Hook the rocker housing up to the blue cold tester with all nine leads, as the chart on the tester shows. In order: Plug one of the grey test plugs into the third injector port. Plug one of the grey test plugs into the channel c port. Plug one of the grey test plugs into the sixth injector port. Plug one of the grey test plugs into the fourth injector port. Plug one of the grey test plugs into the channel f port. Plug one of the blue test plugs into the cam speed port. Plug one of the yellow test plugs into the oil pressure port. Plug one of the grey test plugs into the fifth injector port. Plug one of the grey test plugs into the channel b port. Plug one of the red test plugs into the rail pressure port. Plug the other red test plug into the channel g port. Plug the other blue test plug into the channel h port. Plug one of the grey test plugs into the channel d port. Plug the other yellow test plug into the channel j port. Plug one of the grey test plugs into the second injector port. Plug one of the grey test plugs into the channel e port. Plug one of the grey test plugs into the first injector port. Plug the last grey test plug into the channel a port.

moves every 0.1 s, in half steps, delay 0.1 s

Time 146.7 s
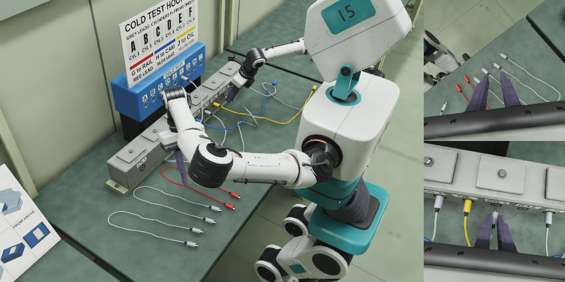C543 R523760598466591524556499583014e618693603 L487729450517593467410500456027e501660402

hold
hold
hold
hold
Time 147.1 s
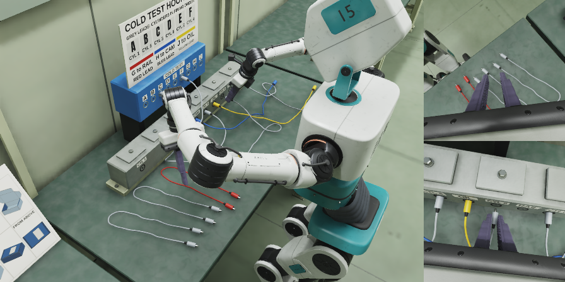C543 R523760598466591524556499583014e618693603 L487729450517593467410500456027e501660402

hold
hold
R497500503
R491500505
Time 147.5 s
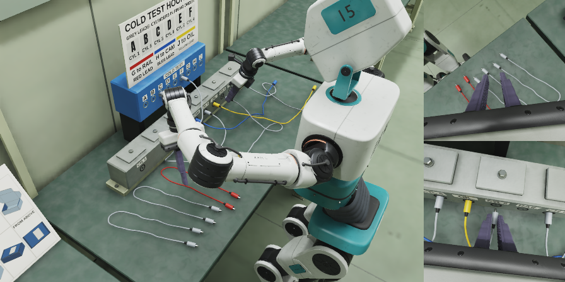C543 R523760598466591524556499583014e618693603 L487729450517593467410500456027e501660402

R490500504
R492500503
R495500502
R494500504
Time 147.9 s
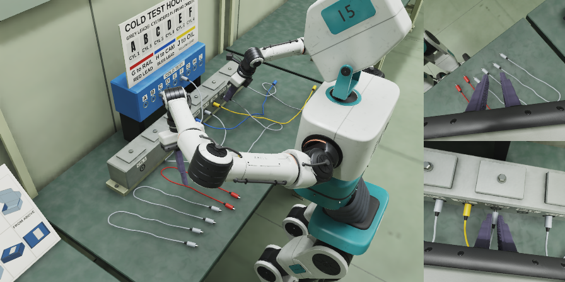C543 R521760599466591524556499583014e616693603 L487729450517593467410500456027e501660402

R494500504
R494500504
R492500503
R492500503
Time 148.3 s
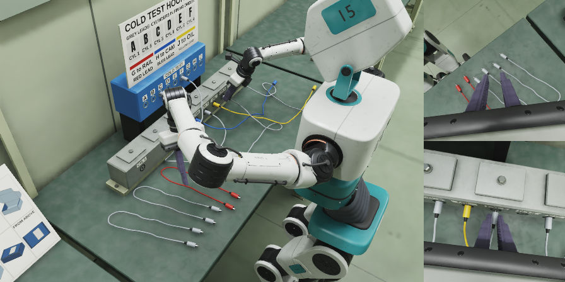C543 R520760599467591524556499583014e615693603 L487729450517593467410500456027e501660402

hold
R494500504
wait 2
R491500505
R489502506
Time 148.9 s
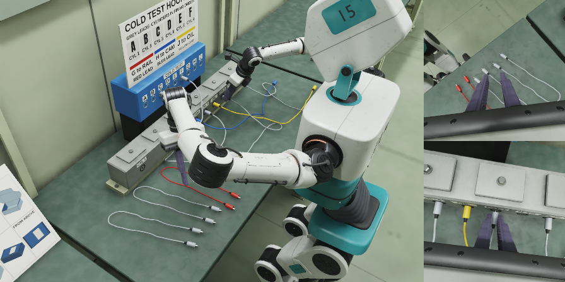C543 R520760599467591524556499583014e615693603 L487729450517593467410500456027e501660402

R488502508
R486502507
R485500509
R487500506
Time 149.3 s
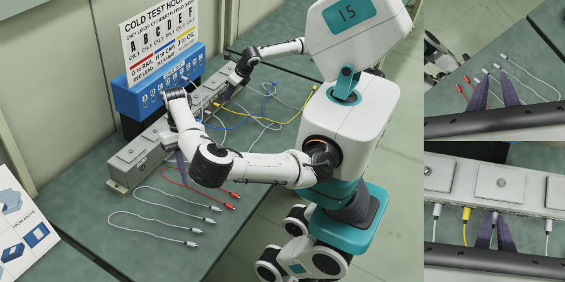C543 R519760600467591524557499582014e614693602 L487729450517593467410500456027e501660402

R490500504
hold
R495500502
R498500499
R501500496
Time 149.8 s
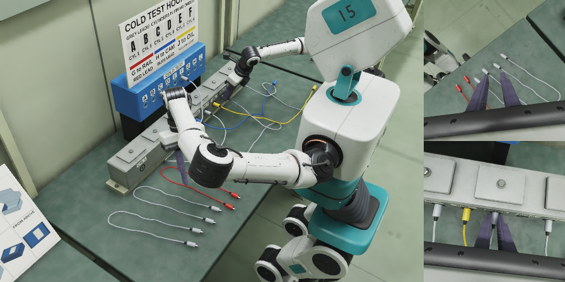C543 R519760600467591524557499582014e614693602 L487729450517593467410500456027e501660402

R504500495
hold
R505500493
hold
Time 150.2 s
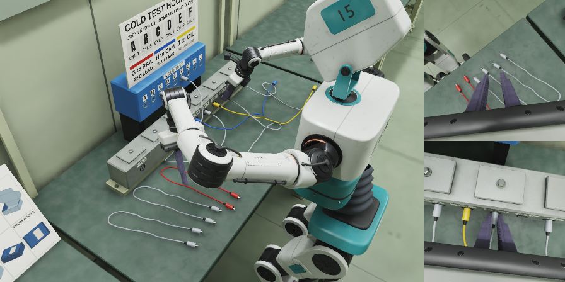C543 R519760600466591525557499582014e615694603 L487729450517593466410500455027e501660402

hold
R507500494498500499515
R507500494498500499514
hold
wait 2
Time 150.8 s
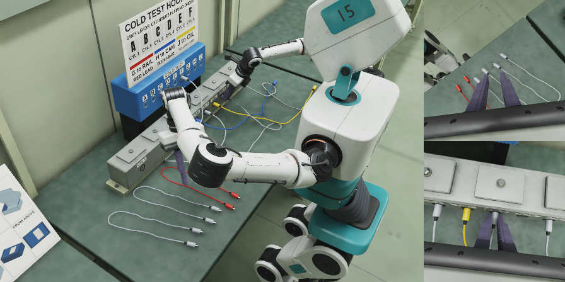C543 R519760600466591524557499582024e615694603 L487729450517593466410500456027e501660402

R502498501
R499500502
hold
hold
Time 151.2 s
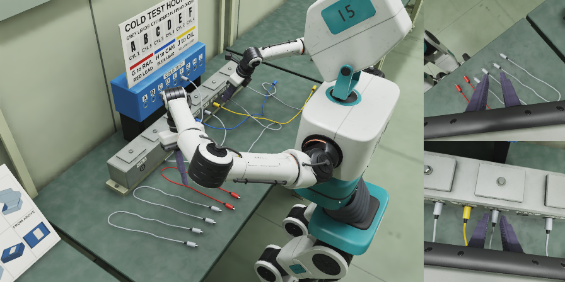C543 R520760600466591524557499582028e615694603 L487729450517593467410500456027e501660402

R509478493e506482502
R519456486501498498500
R529444475500490500500
R537448463499480502500
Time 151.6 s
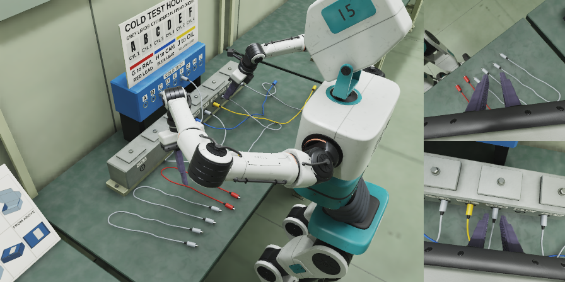C543 R522753597466591524555499583028e617690603 L487729450517593467410500456027e501659402

R538470459499472502500
R534494460500466500500
R530508458500464500500
R528508457497462501504
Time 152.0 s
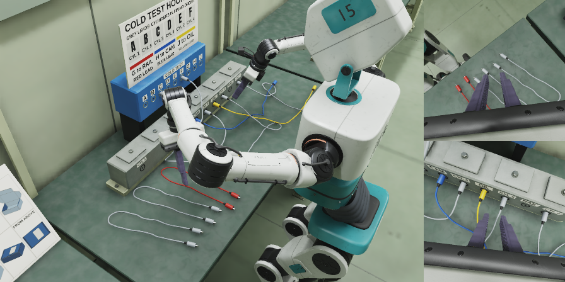C543 R530748589460590516535499594028e626689605 L487729450517593467410500456027e501659402

R527506459497462501500
R529504460499464502500
R532506459499464502500
R532506457499464502505
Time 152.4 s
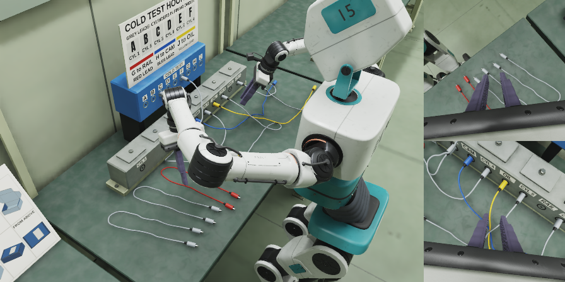C543 R537749579456590503508500600032e635690606 L487729450517593467410500455027e501659402

R532506459499464502500
R532508459499464502497e530496499
R532506457499464502500
R534504458499464502500
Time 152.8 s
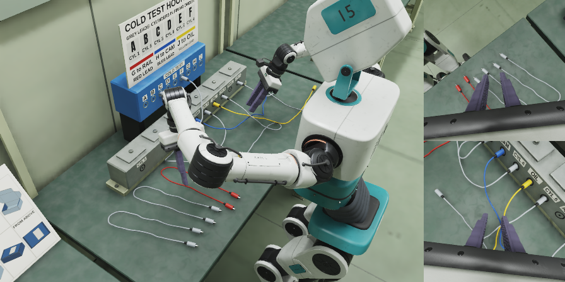C543 R544751570455589491480500598031e642690605 L487729450517593467410500455027e501660402

R534506458499464502500
R534506458497464501500
R534506458497462501500
R534506458499462502500
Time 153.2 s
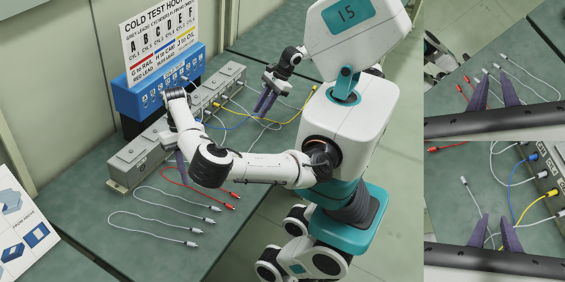C543 R551752560458588478454500589030e648691605 L487729450517593467410500456027e501660402

R534506458499464502505
R533506461499466502500
R527504470499472502500
R519502480500482500500
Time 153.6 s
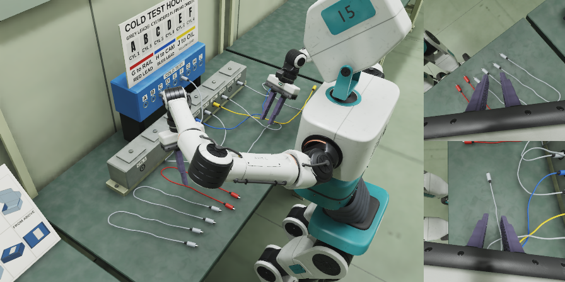C543 R558753551464587467431499573030e651692604 L487729450517593467410500456027e501660402

R508502490500492500497
hold
R500500500
hold
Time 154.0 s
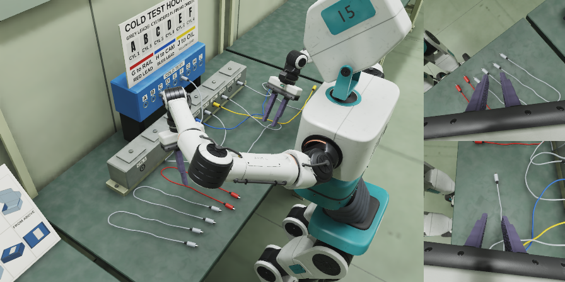C543 R560753549466587465427499569033e652692604 L487729450517593467410500456027e501660402

hold
hold
B499500504
B499500517
B500500535
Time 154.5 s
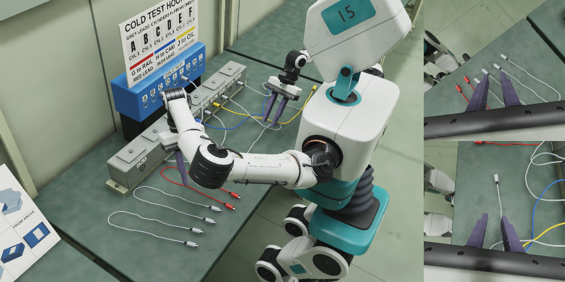C543 R560753549466587465427499568032e651692604 L487729449517593467411500455027e502660402

L499500497 B501500550
L499502497 B500500560
L501500498 B500500563
R501500498 B500500560
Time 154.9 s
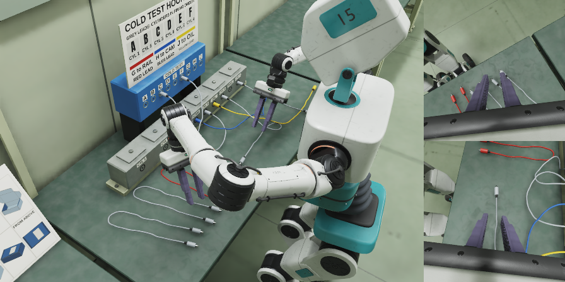C543 R548753539472587460417499556032e632692608 L492729429522593470419500441027e513660387

B500500551
B500500537
B500500519
L499500502
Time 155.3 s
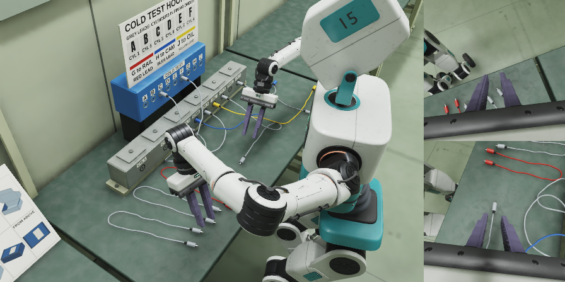C543 R539753529478587457410499543032e610692609 L500729412526593474428500430027e527660372

R501500503 L499500504
hold
hold
R500502500500500500491
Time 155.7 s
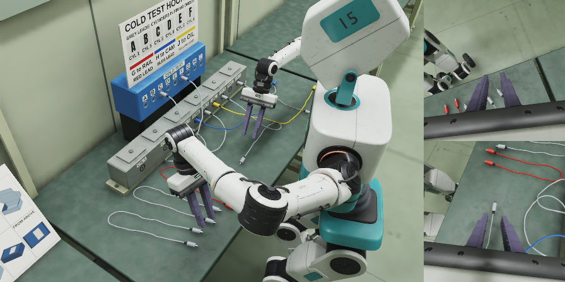C543 R539753530478587457410499544032e609692609 L499729413526593473428500430027e528660372

R498510495
R496520490
R492528482500502500500
R491536479503504499500
